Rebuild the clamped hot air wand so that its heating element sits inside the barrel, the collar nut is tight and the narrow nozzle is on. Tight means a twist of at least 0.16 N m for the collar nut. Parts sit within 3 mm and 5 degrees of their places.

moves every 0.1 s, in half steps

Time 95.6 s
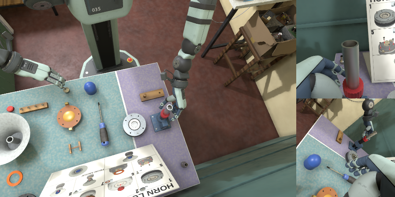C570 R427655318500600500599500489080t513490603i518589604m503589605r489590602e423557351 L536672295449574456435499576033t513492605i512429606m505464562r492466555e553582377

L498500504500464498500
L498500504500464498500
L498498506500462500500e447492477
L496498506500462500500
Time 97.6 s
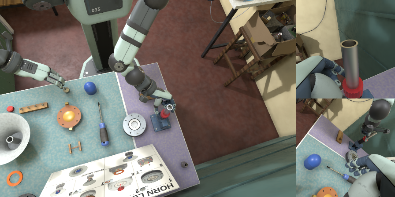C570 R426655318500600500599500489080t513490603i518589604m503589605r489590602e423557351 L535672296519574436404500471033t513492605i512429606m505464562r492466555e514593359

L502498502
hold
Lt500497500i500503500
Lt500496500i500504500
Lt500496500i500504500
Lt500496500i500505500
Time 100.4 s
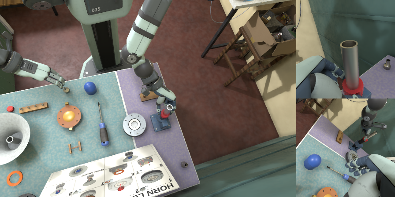C570 R426655319500600500599500489080t513490603i518589604m503589605r489590602e423557351 L536672296500574433400500501020t512484605i512442605m505462553r492465547e522586363

L504500498500534500500
L504500498500534500500
L504500500500534500500
L504500500500534502500
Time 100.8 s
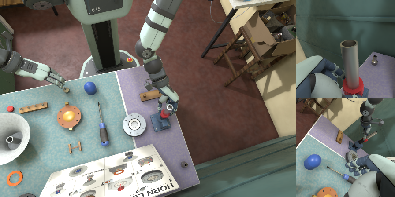C570 R426655319500600500599500489080t513490603i518589604m503589605r489590602e423557351 L536672295484575436403500525020t513484604i512442605m505462553r492464547e530583366

L504500498500534502500
L504498498498534500500
L502498500498534500500
L502498498500534500500
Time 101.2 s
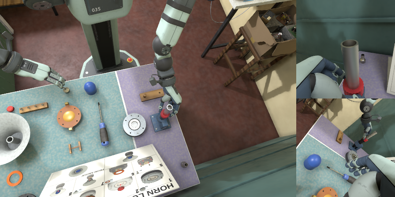C570 R426655318500600500599500489080t513490603i518589604m503589605r489590602e423557351 L536672295469574441412500547020t513484604i512442605m505462553r492464547e540580371

L502498498500534500500
L502498500500528500500
L500498500500520500500
L500498500500514500500
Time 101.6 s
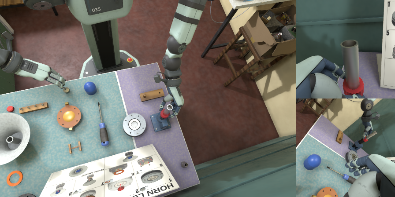C570 R427655318500600500599500489080t513490603i518589604m503589605r489590602e423557351 L536672295459575448421500562020t513484604i513442605m505462553r492464547e547580375

L500498502500512502500
L500498502500512502500
L500498502500512500500
L500498500500518500500
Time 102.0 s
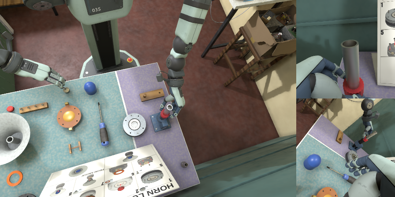C570 R427655318500600500599500489080t513490603i518589604m503589605r489590602e423557351 L536672295454575452427500569020t513484604i513442605m505462553r492464547e550581376

L500500498500526500500
L502498498500532500500
L500498498500534500500
L500498498500534500500
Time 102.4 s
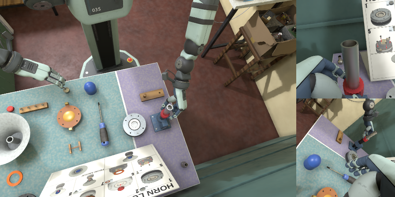C570 R427655319500600500599500489080t513490603i518589604m503589605r489590602e423557351 L537672295445575463444500583020t512484604i513442605m505462553r492464547e556583378

L500498498498534500500
L500498498498534500500
L500498498500534502500
L498500498500534502500
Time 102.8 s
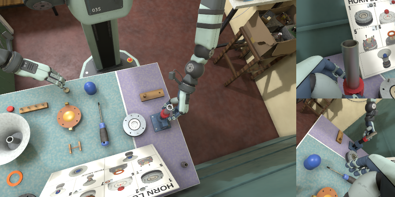C570 R427655318500600500599500489080t513490603i518589604m503589605r489590602e423557351 L537672294437574478466500594019t512484604i513442605m505462553r492464547e560588379

L500500498500532500500
L500498498500532500500
L498498498500534500500
L498498498500534500500
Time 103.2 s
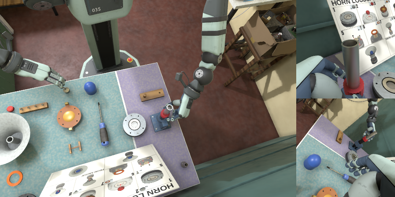C570 R427655318500600500599500489080t513490603i518589604m503589605r489590602e423557351 L537672294433574494490500599019t513484604i513442605m505462553r492464547e562594377

L498496498500534500500
L496498500500534500500t503483496i502516495
L496498500500532500500
L496498500500532500500
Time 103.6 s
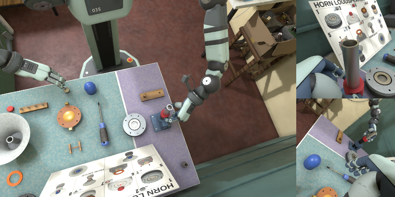C570 R427655318500600500599500489080t513490603i518589604m503589605r489590602e423557351 L537672294434574510514500599019t513483604i512442605m505462553r492464547e562602373

L496498500500534500500
L496498500500534500500
L496498500500532500500
L494496500500528500500
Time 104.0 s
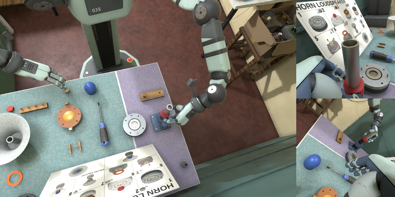C570 R427655318500600500599500489080t513490603i518589604m503589605r489590602e423557351 L536672293438575525537500593019t513483604i512442605m505462553r492464547e562614370

L496496502500522500500
L498496504500516500500
L498496504500510502500
hold
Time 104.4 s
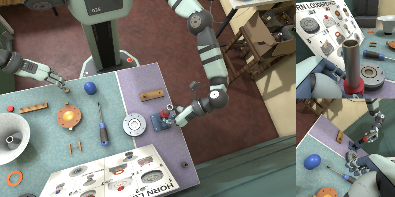C570 R427655318500600500599500489080t513490603i518589604m503589605r489590602e423557351 L536672293441574531546500589019t513483604i512442605m505462553r492464547e559624367

hold
Lt501485496i502514496
Lt500493499i501507499
Lt500501500i500500501
Li500499500
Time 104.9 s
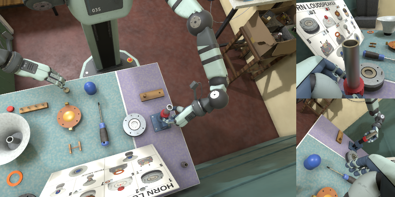C570 R427655318500600500599500489080t513490603i518589604m503589605r489590602e423557351 L536672293440574531546500589020t513484604i512441605m505462553r492464547e559624367

hold
Lt500501500i500500499
Lt500502500i500499500
Lt500506500i500494500m500500501r500501501
Lt500508500i501489500m500501505r500501504
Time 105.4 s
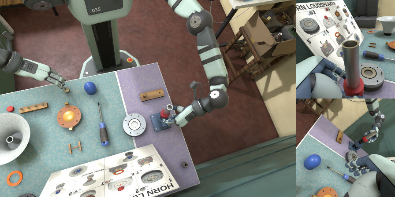C570 R427655318500600500599500489080t513490603i518589604m503589605r489590602e423557351 L536672293440574531546500589026t513488604i512437605m505463553r492465547e559624367

Lt500506500i501491500m500500505r500502505
Lt500503500m500500505r500502505
Lm500500505r500501505
hold
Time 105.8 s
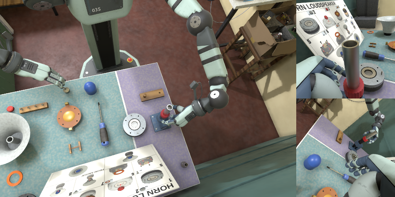C570 R427655318500600500599500489080t513490603i518589604m503589605r489590602e423557351 L536672293440574531546500589034t513492604i513429605m505463560r492467554e559624367

L498498504500498498500m500500503
L498498504500494498500
L498498504498488500500m500500501
L500500506498482500500
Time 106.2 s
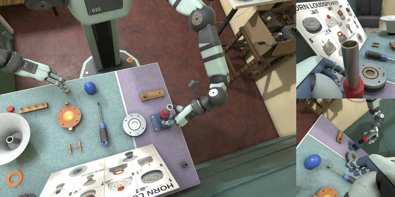C570 R426655318500600500599500489080t513490603i518589604m503589605r489590602e423557351 L536672293439575527541500591034t513492604i513429605m505463562r492467555e560621368

L500498506500476500500
L500498506500468500500
L500500506500464500500
L500500508500464500500
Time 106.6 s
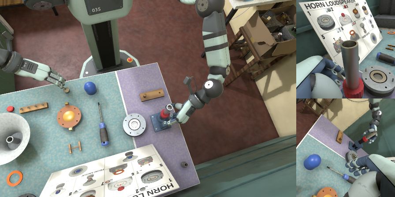C570 R427655319500600500599500489080t513490603i518589604m503589605r489590602e423557351 L536672293434574513519500598034t513492604i513429605m505463562r492467555e562607371

L500500508500464500500
L502498506500462500500e487448509
L502498506500462500500
L500500508498464500500
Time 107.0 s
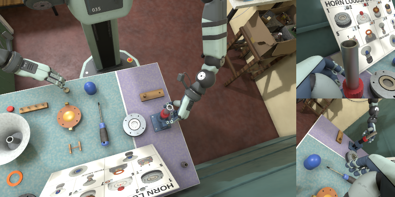C570 R427655318500600500599500489080t513490603i518589604m503589605r489590602e423557351 L536672294433574495492500600034t513492604i513429605m505463562r492467555e560595374

L500500508500464498500
L500498506500464498500
L498498506500464500500
L498500506500464500500
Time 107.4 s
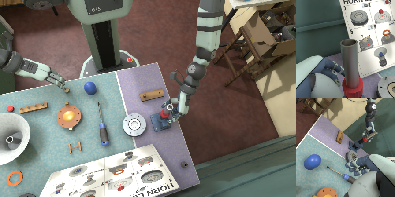C570 R427655319500600500599500489080t513490603i518589604m503589605r489590602e423557351 L536673294437574478466500594034t513492604i513429605m505463562r492467555e557588376

L498498506500462500500
L498498506500462500500
L498498506500464500500
L498498504500464500500
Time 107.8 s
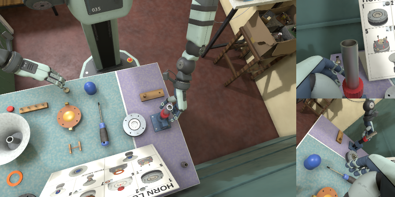C570 R426655319500600500599500489080t513490603i518589604m503589605r489590602e423557351 L536672295445574462443500582034t513492604i513429605m505463562r492467555e553583376

L496500504500464500500
L496498506498462498500
L498498506500462498500
L498500506500464500500
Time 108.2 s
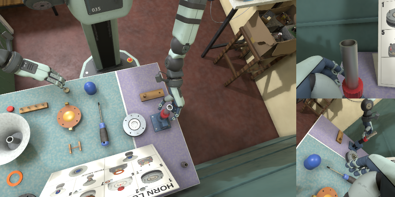C570 R426655318500600500599500489080t513490603i518589604m503589605r489590602e423557351 L536672295458575449423500564034t513492604i513429605m505463562r492467555e546579374

L496500506500464500500
L496500506500462500500
L496498504500462500500
L498498504500462500500
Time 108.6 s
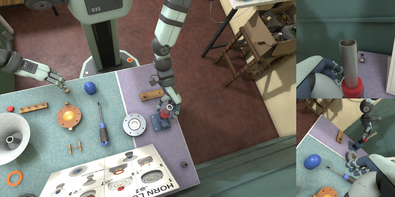C570 R426655318500600500599500489080t513490603i518589604m503589605r489590602e423557351 L536672295472574439409500542034t513492604i513429605m505463562r492467555e536579370

L498498504500462500500
L498498502498462498500
L498498502498462498500
L498500502500462500500
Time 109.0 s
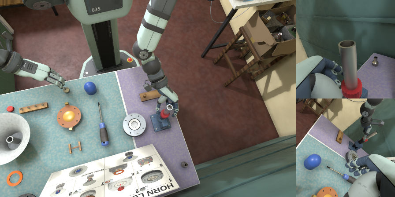C570 R426655318500600500599500489080t513490603i518589604m503589605r489590602e423557351 L536672295490574434401501516034t513492604i513429605m505463562r492467555e526582365

L498500504500462500500e467528480
L496498504500464500500e479534479
L496498504500464500500
L498498504500464500500
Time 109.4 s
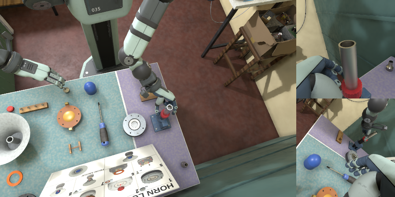C570 R426655318500600500599500489080t513490603i518589604m503589605r489590602e423557351 L535672295508574434401500489034t513492604i513429605m505463562r492467555e520588361

L496500504498468500500
L496500504498474500500
L500500504500480500500
L502500502500488500500
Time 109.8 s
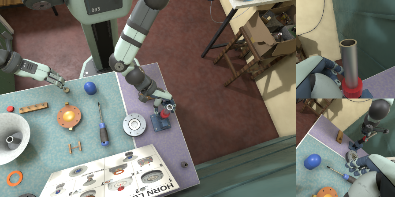C570 R426655318500600500599500489080t513490603i518589604m503589605r489590602e423557351 L535672295519574436404500472034t513492604i513429605m505463562r492467555e514592359

L502498502500494500500
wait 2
Lt500499500i500501500
Lt500496500i500504500
Lt500495500i500505500
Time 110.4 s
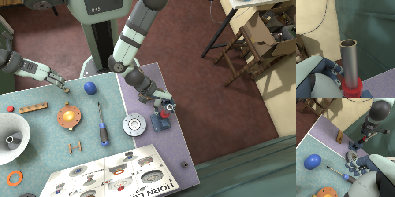C570 R426655318500600500599500489080t513490603i518589604m503589605r489590602e423557351 L535672295520574436404500470033t513492604i513430605m505463562r492467555e513593359

Lt500495500i500505500
Lt500496500i500505500
Lt500496500i500505500
Lt500496500i500505500
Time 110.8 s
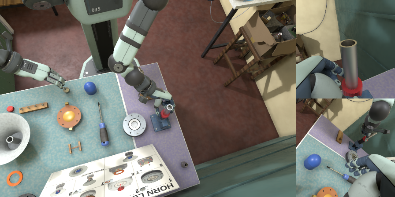C570 R426655318500600500599500489080t513490603i518589604m503589605r489590602e423557351 L535672295520574436404500471024t513486604i513436605m505463562r492467555e513593359

Lt500496500i500505500
Lt500496500i500505500
Lt500501500i500503500
Lt500495499i500505499
L502500502t500488498i501511497m500500497r500499498
Lt501481496i502516495r500500497
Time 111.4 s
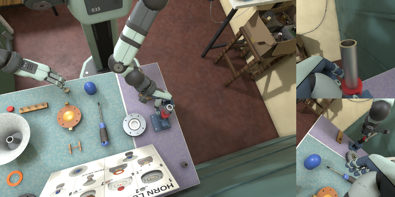C570 R426655318500600500599500489080t513490603i518589604m503589605r489590602e423557351 L535672295520574436404500471020t513484604i513441605m505463561r492466554e514593359

hold
Lt501481496i502516496m500500497r500500498
Lr500500498
Lm500500497r500500498
Lt501482496m500500497r500500498
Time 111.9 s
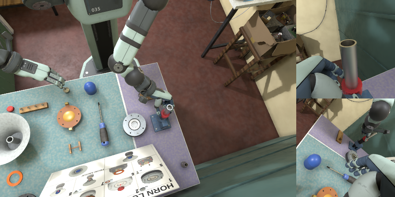C570 R426655318500600500599500489080t513490603i518589604m503589605r489590602e423557351 L535672295520574436404500471019t513483605i512441605m505463557r492466551e513593359

L502500502500502500500
L502500502500504500500m500500498r500499498
L504500502500510500500
L504500504500516500500i503517495m500499498r500499498
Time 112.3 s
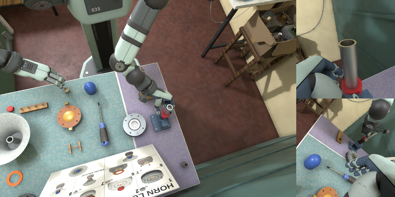C570 R426655318500600500599500489080t513490603i518589604m503589605r489590602e423557351 L535672295517574435403501475019t513483605i512441605m505463554r492465549e514592359

L504500504500522500500
L504500502500526500500
L506500502500530500500
L506500500500532500500r500499499
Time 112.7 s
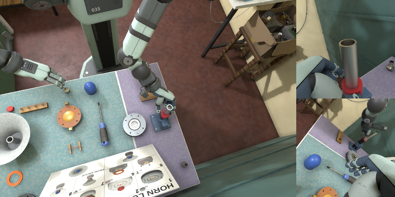C570 R426655318500600500599500489080t513490603i518589604m503589605r489590602e423557351 L535672295504574433400501495019t513483605i513442605m505462553r492465548e520588361

L506500500500534500500
L506498500500534500500
L506498500500534500500
L506498500500534500500
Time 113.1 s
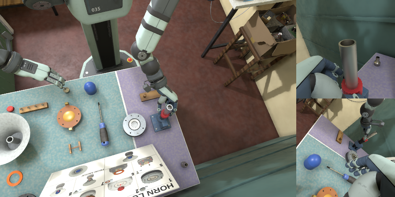C570 R426655318500600500599500489080t513490603i518589604m503589605r489590602e423557351 L536672295488575434402501519019t513484605i513442605m505462553r492464547e527584365

L506500500500534500500
L506498500500534500500
L506498500500534502500
L506500500500534502500
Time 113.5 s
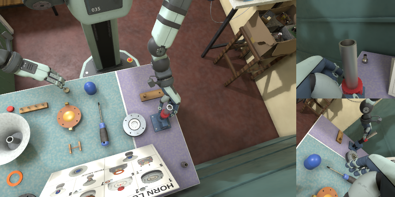C570 R426655318500600500599500489080t513490603i518589604m503589605r489590602e423557351 L536672295472574439409500542019t513484605i513442605m505462553r492464547e537581369

L504498500500528500500
L504498500500518500500
L502498500500512500500
L502498500498512500500
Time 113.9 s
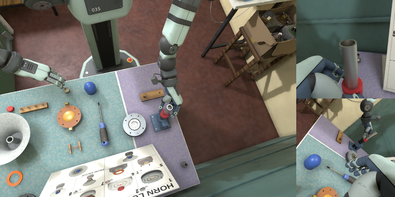C570 R426655318500600500599500489080t513490603i518589604m503589605r489590602e423557351 L536672295465575444416500553019t513484605i513442605m505462553r492464547e543580373

L502498500498512500500
L502498502500512500500
L504498500500518500500
L504498498500526500500
